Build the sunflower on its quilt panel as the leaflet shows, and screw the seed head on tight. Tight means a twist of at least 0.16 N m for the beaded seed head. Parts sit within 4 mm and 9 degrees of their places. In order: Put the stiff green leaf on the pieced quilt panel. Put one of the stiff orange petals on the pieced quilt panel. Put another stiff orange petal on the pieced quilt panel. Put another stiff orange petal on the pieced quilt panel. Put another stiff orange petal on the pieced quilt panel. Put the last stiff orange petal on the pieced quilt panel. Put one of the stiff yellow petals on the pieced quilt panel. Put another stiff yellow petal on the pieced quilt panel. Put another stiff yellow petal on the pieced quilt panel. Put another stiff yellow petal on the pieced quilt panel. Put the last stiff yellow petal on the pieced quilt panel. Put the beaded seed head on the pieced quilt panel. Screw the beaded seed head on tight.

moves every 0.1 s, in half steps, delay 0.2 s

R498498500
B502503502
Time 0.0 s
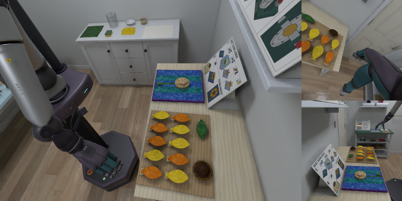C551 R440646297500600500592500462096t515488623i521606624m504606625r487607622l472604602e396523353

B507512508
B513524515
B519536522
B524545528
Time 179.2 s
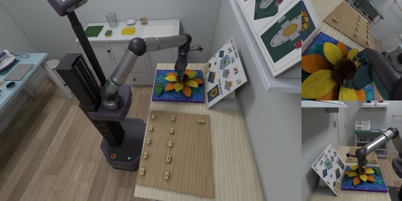C551 R534695455500600500466500406038t514510624i515583626m506544568r490542559l478541553e467621439

R496496498500416500500m500499504r500500502l500500502
R496492498500384500500m500500502
R497492499500370500500r500500502e419434447
R497492499500366500500r500500502l501500502e416438437
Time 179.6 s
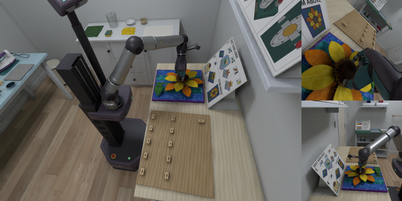C551 R534696455500600500494500400038t515510624i515583626m506543574r490541562l478540557e464617438

R497492499499364498500r500500502e416444433
R497492499499364498500
R496494500499366498500r500499501
R496494500501374497500r500499501
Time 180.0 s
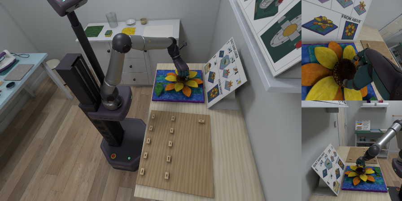C551 R534695455499600500565501424038t515510624i515583626m506544574r490541565l479539559e450607428

R495496498502384499500
R496496498502394499500
R498498497502400499500
R501498497501402497500e517514408
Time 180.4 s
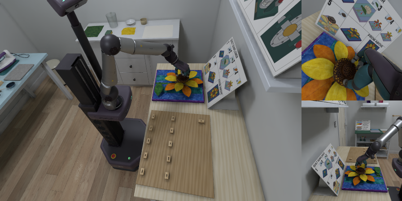C551 R534694455498600499599501486038t515510624i515583626m506544574r490540566l479539560e439601418

R501498497501400497500
R502496496503394498500
R502494496504386500500
R502492496506376499500
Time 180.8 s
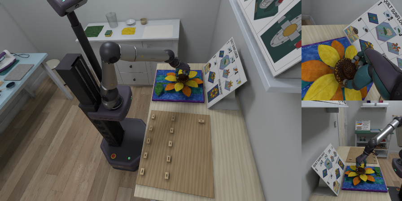C551 R533695455499600497590502543038t515510624i515583626m506544574r490540566l479539560e440603405

R500494496506370499500
R500496496504366500500
R500500496503366501500e623650453
R498502497503364501500
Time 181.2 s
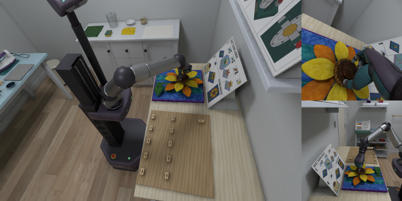C551 R534695455501600498541501591038t515510624i515583626m506544574r490540566l479539560e455619379

R498506497502364503500
R498506497502364503500
R499504498500380504500
R497502499499420503500
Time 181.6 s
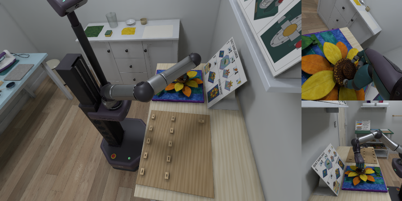C551 R534695454502600500465501594038t515510624i515583626m506544574r490540566l479539560e474641375

R496500498
hold
Rt500505500i501496500
hold
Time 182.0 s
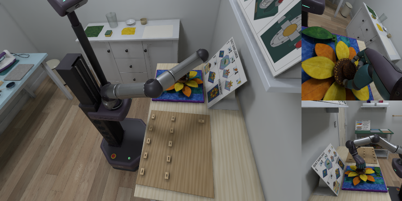C551 R534696455501600500428501570038t515510624i515583626m506544574r490540566l479539560e485649386

Rt500505500i500496500
Rt500504500i500495500
Rt500503500i500495500
Rt500499500i500499500
Rt500504500i500495499r500500499
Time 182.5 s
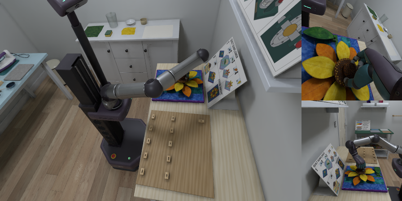C551 R534696454501600500428500569030t515516624i515578626m506544574r490540566l479539560e485649387

Rt501510499i501489498m500500497r500500497l500500497
Rt501515498i502485498
Rm500500497r500500497
R499498498500516500500t500515497i501485497m500500497r500500497l501501498
R497498499500556500500m500500497r500500497l501501498e470484451
R496498498500596500500t501515498m500500497r500500497l501501498
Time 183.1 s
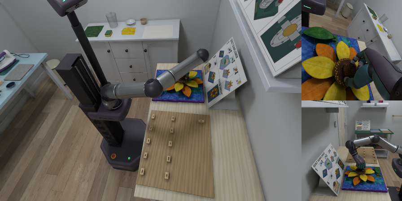C551 R534696455501600500428500569028t515517624i516576626m506544571r490540563l479540557e485649387

R496498498502622499500m500500497r500500497l500500498
R497498499502632499500
R499498498502634499500m500500497r500501498l500500498
R499500498502636499500
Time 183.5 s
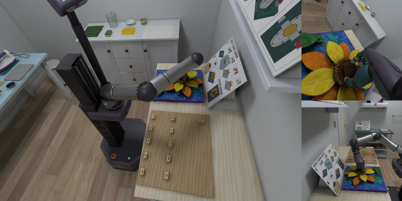C551 R534696455501600499472501596028t515517624i515576625m506544567r490540559l479541554e477644377

R499500498502636499500
R498502497502634499500m500501498r499501499l500501499
R498502497501624497500
R498502497501616497500
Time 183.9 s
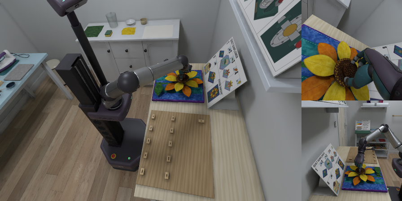C551 R534696455499600498548502588028t515517624i515576625m507544564r490541558l479541552e459624376

R498500497501608497500r500501499
R497498495501602497500e439450643
R495498496501598497500
R495498496501600497500
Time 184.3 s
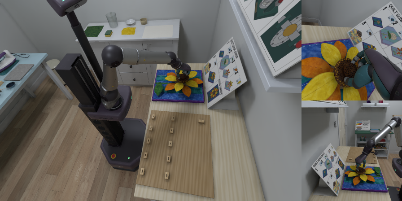C551 R534696455499600499592502540028t515517624i515576625m507545563r490542556l478542552e443604400

R497498495499606498500
R498498497497616499500
R498498497496624498500
R498498497496632498500
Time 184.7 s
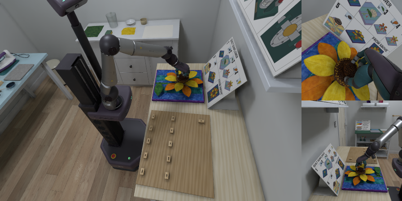C551 R534696455499600501598502483028t515518624i515577625m507545563r490542556l478542551e438601418

R497498495496634498500e576542565
R497498495497636499500
R495498496498636501500
R496498498498636501500
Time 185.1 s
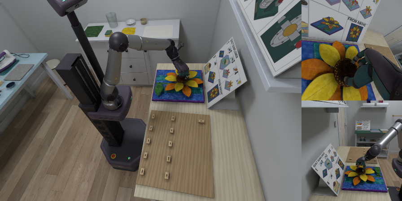C551 R534696455500600501560501420028t516517625i515576625m507545563r490542556l478542551e447605429

R495498498498634501500
R495498498498610501500
R496498500499568503500
hold
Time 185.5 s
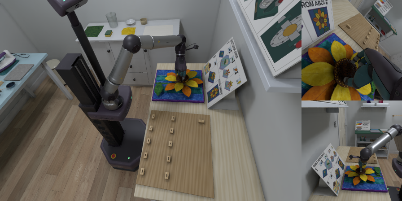C551 R534696455501600501486501401028t516517625i515575625m507545563r490542556l478542551e461615439

hold
R496498498500502500500
hold
Rt499515497r500501499l500500499
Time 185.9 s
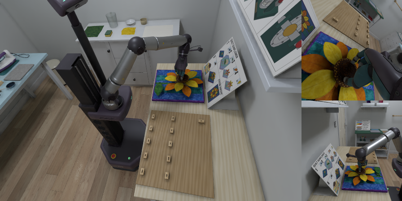C551 R534696455500600500466500406028t516517625i515575625m507545563r490542556l478542551e466620441

Rt499512498i501490499
Rt500504500i501497500r499500500l500500501
Rt500499500i500501500r500499501l500500501
R497498499t500497500i500503500
Rt500496500i500505500
Rt499495500i499506500m500499505r500498503l501498502
Rt499497500m500499506r500499506l500499502
Ri500502500m500500506l501498505
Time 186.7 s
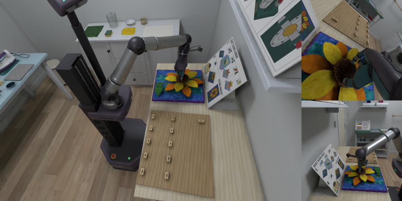C551 R534696455500600500466500406034t516513625i515579625m507545563r490542557l478542552e466620441

R499498498500494500500t499500500m500500506r500500503
R499498498500458500500m500500505r500500502l500500503
R499496498502416499500t500501500r500500502l500500502e452454472
R497494499502384499500m500500502r500500502
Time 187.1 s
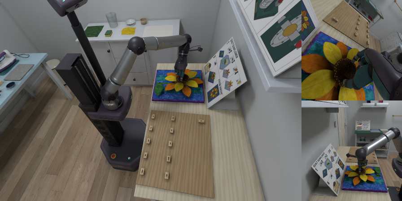C551 R534696455500600500467500406038t515510625i515583625m507544570r490541562l479539556e466620441

R497492499500370500500r500500502l501500502
R497492499499366498500
R497492502499364498500r500500501
R496492500501364497500
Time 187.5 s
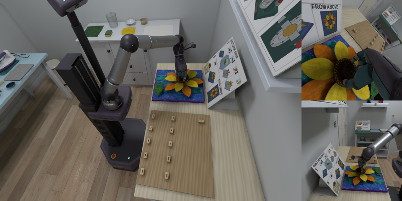C551 R534695455499600501521501402038t515511625i515583625m507544574r490540565l478539558e456612436

R496492500501366497500
R496494498501374497500
R497496499501384497500
R497498499501392497500e479492434
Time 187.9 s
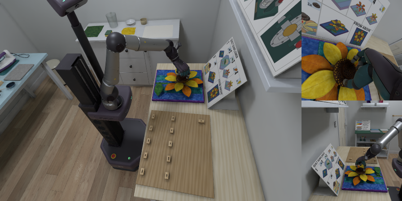C551 R534695455499600500584501446037t515511625i515583625m507544574r490541566l479539559e442603425

R499498498501398497500
R500496496502402499500
R500498496502400499500
R501496497503396498500e559550354
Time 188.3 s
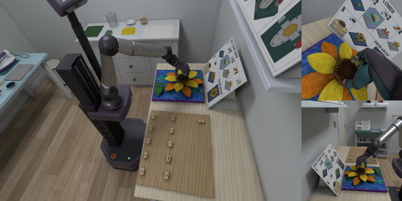C551 R534695455499600499600501508037t515511625i515583625m507544574r490541566l479539559e437601415

R501494497503388498500
R502492496506380499500
R502492495506372499500
R502496495504368500500
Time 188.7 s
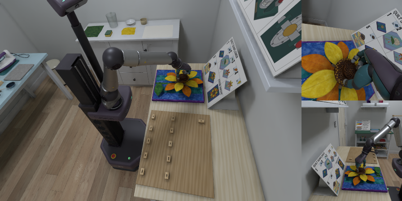C551 R534695455499600498578502563037t515511625i515583625m507544574r490541566l479539559e446607394

R502500495504366500500
R501502497503364501500
R501506497502364503500
R499506498501364502500
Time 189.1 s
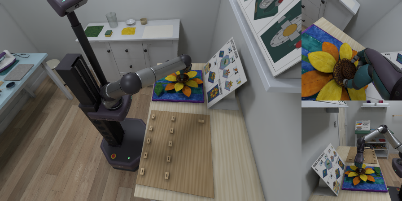C551 R534695455501600499515501599037t515511625i515583625m507544574r490541566l479539559e464629375

R496506498502378503500
R496504498499416503500
R496502498499456503500
hold
